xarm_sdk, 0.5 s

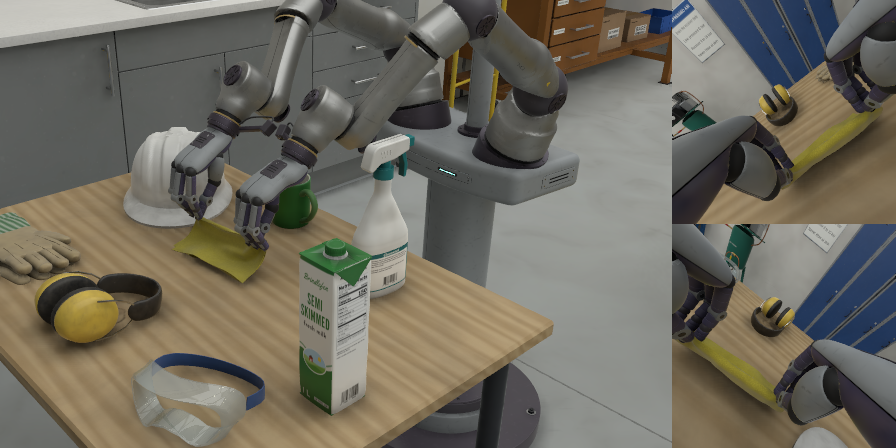R 725 28 67, 8 3 -100, 98 18 9, 0, tips 17 53 133, 23 61 137, 5 62 137, -12 58 134. L 696 182 65, 9 -1 -100, -99 -9 -9, 0, tips 16 -51 134, 23 -62 138, 6 -60 137, -12 -57 134. Camera 1331 1250 699, -54 -72 -44, -80 60 2
right.set_servo_cartesian([724.8, 27.7, 66.5, 175.0, -0.7, 100.2])
right.set_gripper_position(0)
right.move_thumb(16.9, 52.9, 132.7)
right.move_index(23.3, 61.1, 137.2)
right.move_middle(5.5, 61.7, 136.7)
right.move_ring(-12.4, 58.1, 134.0)
left.set_servo_cartesian([696.0, 182.0, 65.3, -174.6, -0.8, -84.6])
left.set_gripper_position(0)
left.move_thumb(16.5, -50.6, 134.0)
left.move_index(23.4, -62.5, 137.5)
left.move_middle(5.5, -60.4, 136.7)
left.move_ring(-12.3, -57.4, 133.8)

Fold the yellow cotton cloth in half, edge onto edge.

right.set_servo_cartesian([678.8, 19.2, 35.1, 179.3, -1.2, 100.0])
right.move_thumb(20.9, 77.9, 118.6)
right.move_index(21.3, 41.3, 128.0)
right.move_middle(5.5, 52.2, 132.1)
right.move_ring(-12.5, 58.1, 134.0)
left.set_servo_cartesian([650.4, 176.3, 33.6, -178.6, -1.0, -84.6])
left.move_thumb(21.2, -79.4, 117.9)
left.move_index(21.5, -41.0, 127.6)
left.move_middle(5.5, -50.5, 131.7)
left.move_ring(-12.4, -57.3, 133.8)
